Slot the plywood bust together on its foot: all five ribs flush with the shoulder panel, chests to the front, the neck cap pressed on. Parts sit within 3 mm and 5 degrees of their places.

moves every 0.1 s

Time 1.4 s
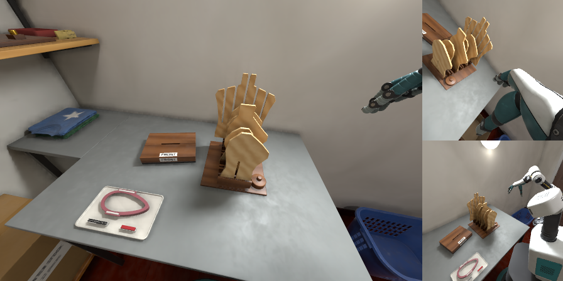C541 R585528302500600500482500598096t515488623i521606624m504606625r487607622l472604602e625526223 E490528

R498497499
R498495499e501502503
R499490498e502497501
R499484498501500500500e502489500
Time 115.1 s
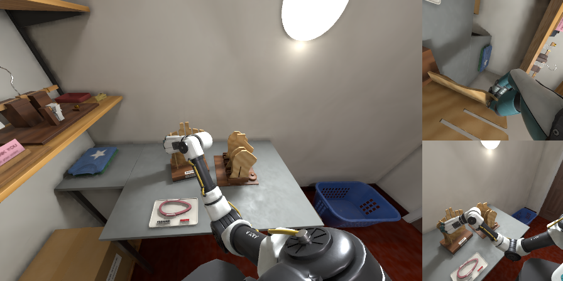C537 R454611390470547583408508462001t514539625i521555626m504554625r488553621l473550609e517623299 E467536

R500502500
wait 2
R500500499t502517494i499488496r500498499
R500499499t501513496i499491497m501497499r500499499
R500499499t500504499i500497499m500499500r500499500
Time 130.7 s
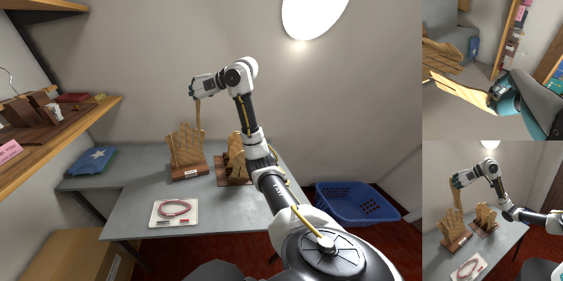C537 R489550397469548582409511460001t516540624i521556626m505555625r488553621l473551610e545588332 E467536

R501498499
hold
hold
hold
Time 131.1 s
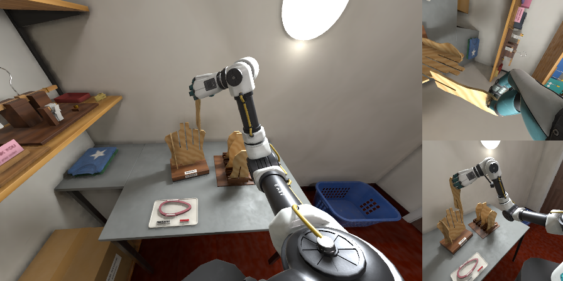C537 R489550398469548582409510459001t516540624i521556626m505555625r488553621l473551610e546587332 E467536

R499500498501500500500
R500501499502500499500
R500501499
R500501498501501500500
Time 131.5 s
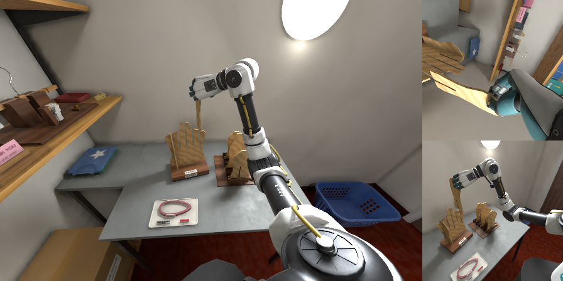C537 R489551398469547583409512460001t516540624i521556626m505555625r488553621l473551610e546588332 E467536

R500503498
R501504498
R500506498
R500509498
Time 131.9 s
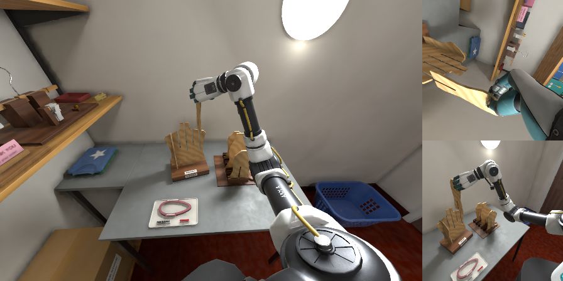C537 R489554398470546583409511460001t516540624i521556626m505555625r488553621l473551610e548590331 E467536

R500510499
R500510499
R499510499
R499510498
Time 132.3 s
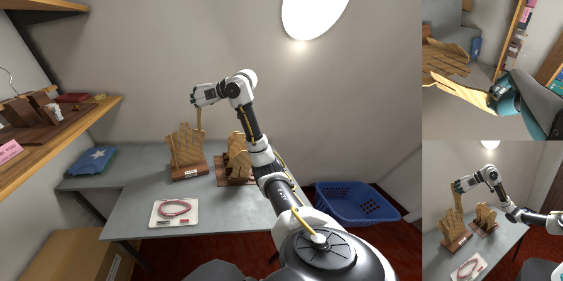C537 R489558398470546583409512460001t516540624i521556626m505555625r488553621l473551610e551593329 E467536

R500507498
R500504498
hold
R499499499
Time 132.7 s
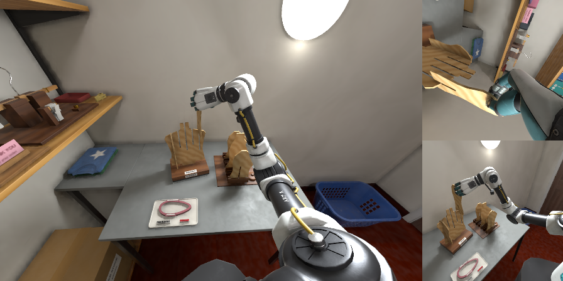C537 R489561398470546583409512460001t515540624i521556626m505555625r488553621l473551610e552594328 E467536

hold
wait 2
R499499497
R499500497
R499501497
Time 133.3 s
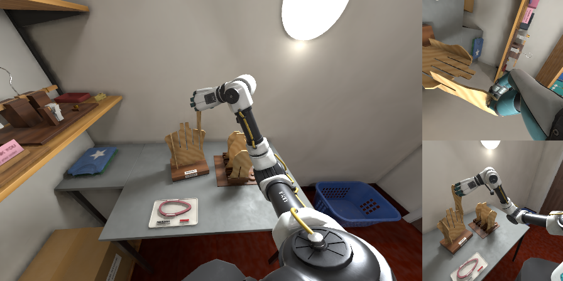C537 R489562398470546583409511460001t515540624i521556626m505555625r488553621l473551610e552595328 E467536

R499501498
R500501498
R500502498
R500502497501501500500
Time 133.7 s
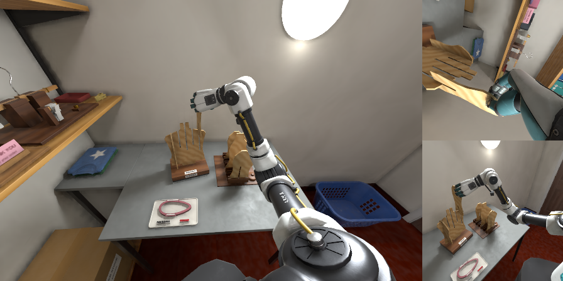C537 R489563398470546583409512460001t515540624i521556626m505555625r488553621l473551610e553595327 E467536

R499502497
R498503497
R498506498
R499511499
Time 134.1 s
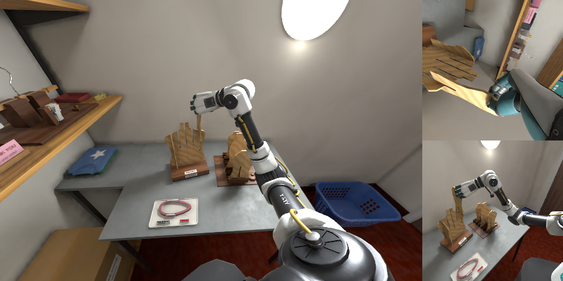C537 R489566397470546584409512461001t515540624i521556626m505555625r488553621l473551610e554597326 E467536

R501515500
R501517500
R500517499
R499516498
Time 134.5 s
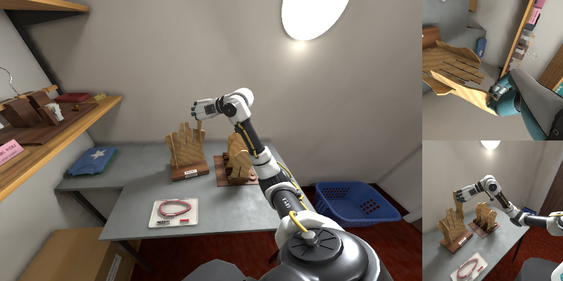C537 R489573398470546584409512461001t515540624i521556626m505555625r488553621l473551610e557600323 E467536

R499516498
R499516498
R499516498
R499516498
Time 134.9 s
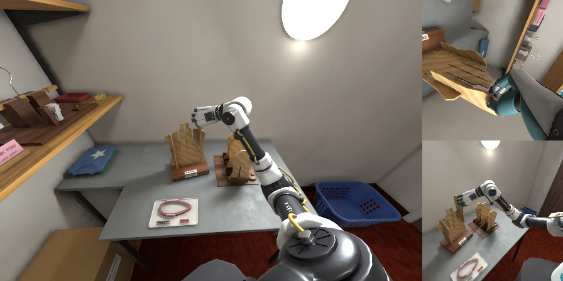C537 R489581398470546584409512461001t515540624i521556626m505555625r488553621l473551610e560604319 E467536

R499515498
R499513499
R500509500
R500504500
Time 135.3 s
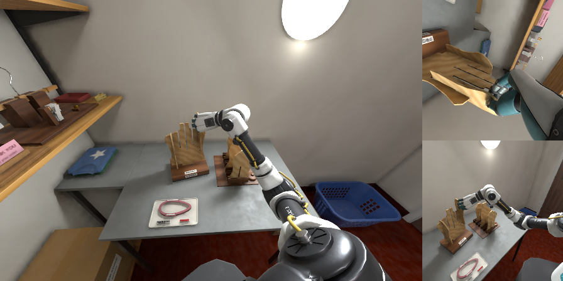C537 R489586398470546584409512461001t515540624i521556626m505555625r488553621l473551610e561606317 E467536

hold
hold
hold
R499499498
R499500498
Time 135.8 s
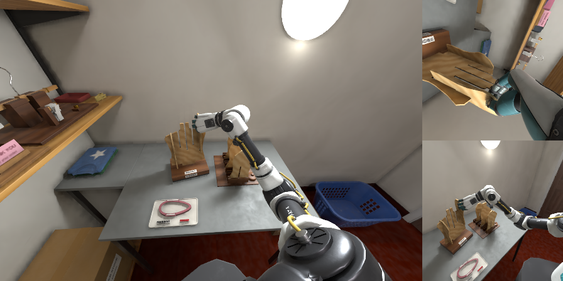C537 R489588398470546584409512461001t515540624i521556626m505555625r488553621l473551610e561606317 E467536

R499501498501500500500
R499501498
R499502498
R500502498
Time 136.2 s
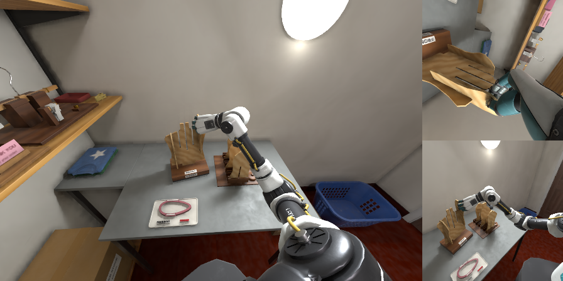C537 R489589398470545584409512461001t515540624i521556626m505555625r488553621l473551610e561607316 E467536

R500504498
R500506498
R500507498
R500506498
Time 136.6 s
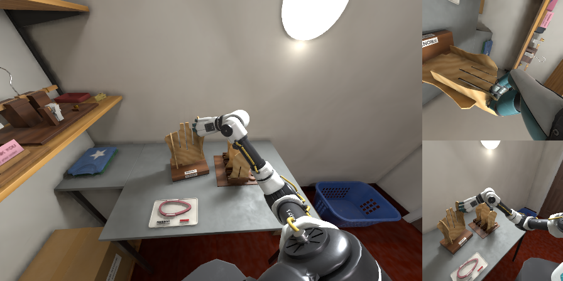C537 R489592398470545584409512461001t515540624i521556626m505555625r488553621l473551610e562608314 E467536

R500504499
R499503499
hold
hold
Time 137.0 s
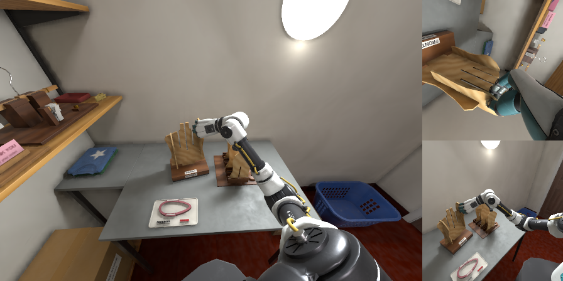C537 R489594398470545584409512461001t515540624i521556626m505555625r488553621l473551610e562609313 E467536

hold
R500499499
R500501499
R500502499
R500502499
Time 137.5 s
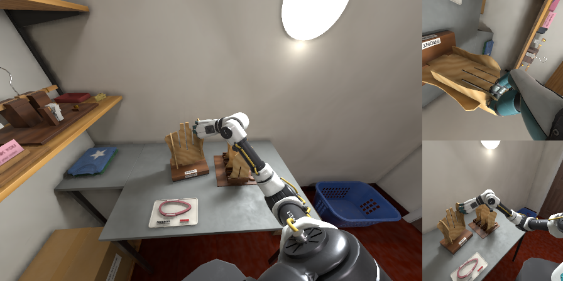C537 R489595398470545584409512461001t515540624i521556626m505555625r488553621l473551610e563609313 E467536

R500502499
R500502499499500500500
R499501499
R499501499
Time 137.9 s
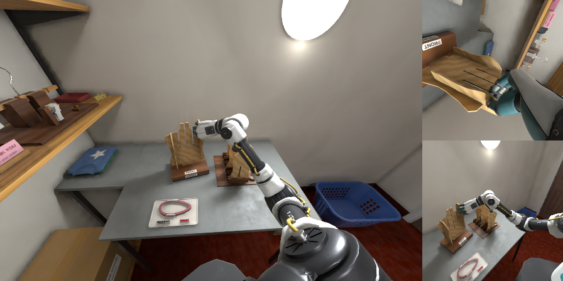C537 R489596398470546584409511461001t515540624i521556626m505555625r488553621l473551610e563609313 E467536

R499503499
R499505499
R499508499
R500510499
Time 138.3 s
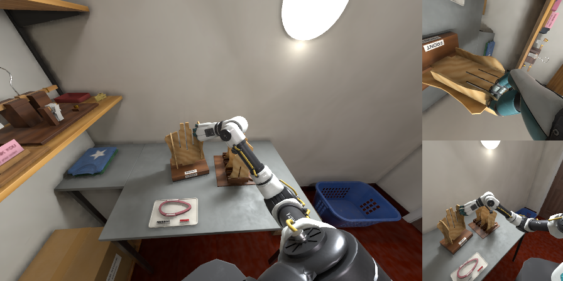C537 R489600399470546584409511461001t515540624i521556626m505555625r488553621l473551610e562611312 E467536

R500511499t499515495
R500512499
R500512499
R500511499
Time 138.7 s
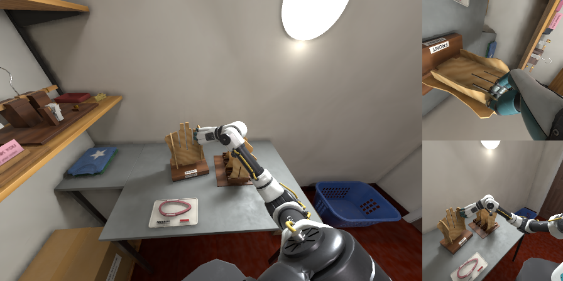C537 R489605399470546584409511461001t515539625i521556625m505555625r488553621l473551610e563612310 E467536

R499511499
R499511498
R499508498
R499505499t500516494m499497498r500499499
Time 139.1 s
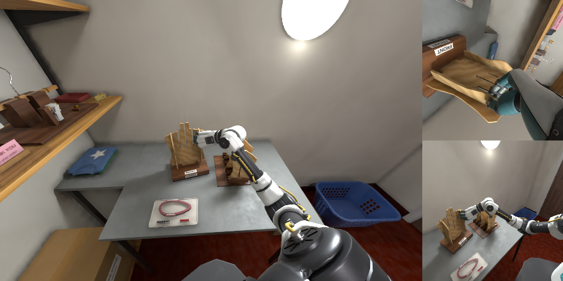C537 R489610399470546584409511461001t515539625i521556625m505555625r488553621l473551610e563614308 E467536

hold
hold
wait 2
R500499498t500508497i500495498m500499499r500499500
R499499498t501500500i500499500m501500500r500500501
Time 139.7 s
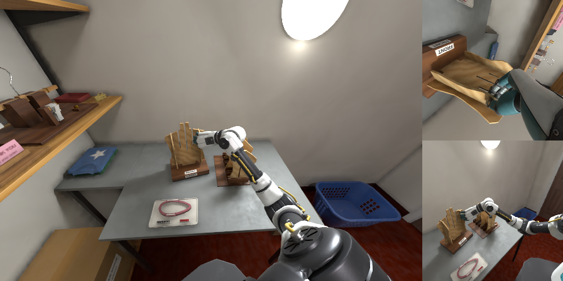C537 R489611399470546584409511461001t515539625i521556625m503555625r487553621l473551610e562614307 E467536

R499500498t500498500i500502500m500502500r500502500l500502500
Rt500496500i500504500m500504500r500505500l500505500
Rt500489499i500511499m499510500r500511500l500514500
Rt500489499i500511499m500510500l500514500
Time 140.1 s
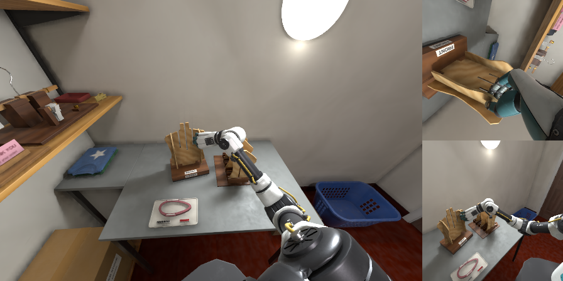C537 R489611399470546584409511461011t515534625i521561625m503559625r487558621l473557610e562615307 E467536

Rt500492499i500506500r500508500l500507500
Rt500497500r500504500l500506500
R500496497
R501495494i500499500m501500500
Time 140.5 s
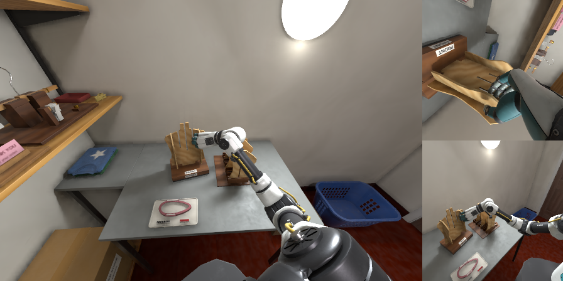C537 R489611399470546584409511461026t515526624i521567625m503567625r487566621l473568610e563615307 E467536

R503493490t500501500
R505491485500499500500
R506489482
R507488479500500500500
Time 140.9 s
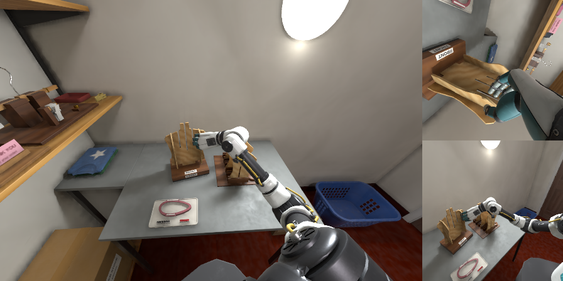C537 R491608394470546584409511461025t515527624i521567625m504567625r487566621l473569610e569612306 E467536

R506488478
R505488480
R503491486
hold
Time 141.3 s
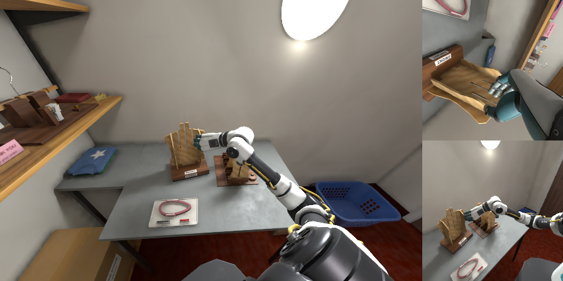C537 R494604386470546584409511461024t515527624i521567625m504567625r487566621l473569610e579607304 E467536

hold
R499498500
hold
R499498499
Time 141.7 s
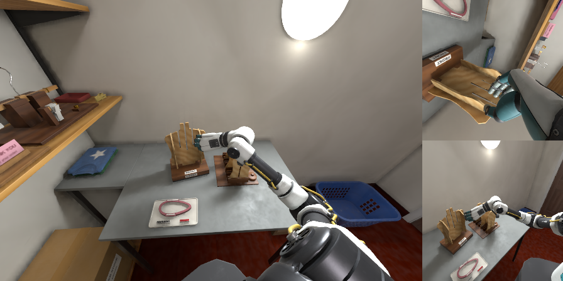C537 R494604386470546584409511461024t515527624i521567625m504567625r487566621l473569610e580607304 E467536

hold
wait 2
R498498500
hold
hold
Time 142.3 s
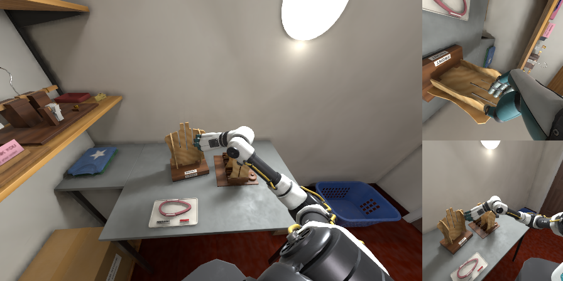C537 R493604386470546584409511461024t515527624i521567625m504567625r487566621l473569610e579607304 E467536

hold
R502496499498501500500
R505492500495503501500r500501500
R508486502491506503500t500499500
R511482503488508504500i500501500m500501500
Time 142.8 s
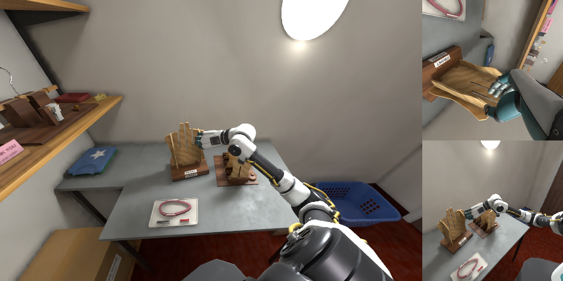C537 R496601387473551581407507464025t515527624i521567625m504567625r487567621l473569610e582603306 E467536

R513482504487509504500
R514482505487509504500r500501500l499501500
R513484506488509504500
R513485507488509504500t500499500
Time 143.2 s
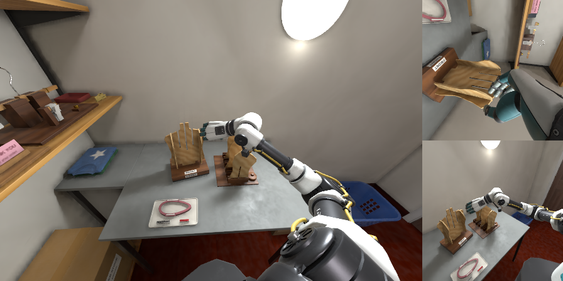C537 R502595389479564574403496476026t515526624i521567625m504568625r487568621l472570610e588593310 E467536

R513487507487509505500
R513488507487509505500i500501500m500501500r500501500l500501499
R513490507488509505500
R513490508488509505500t500499500i500501500m500501500l500502500
